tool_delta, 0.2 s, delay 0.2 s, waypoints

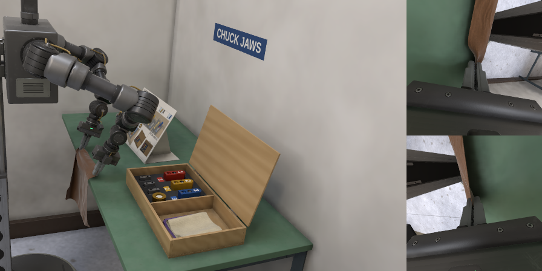R -374 852 1650, -43 90 -2, 83 40 38, 2. L -503 855 1908, -28 91 -31, -84 -39 -38, 3. Base. Camera 880, 4 35 93, 99 -12 0

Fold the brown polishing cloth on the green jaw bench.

R501518492496498499498 L501484493502499500503 B499500500
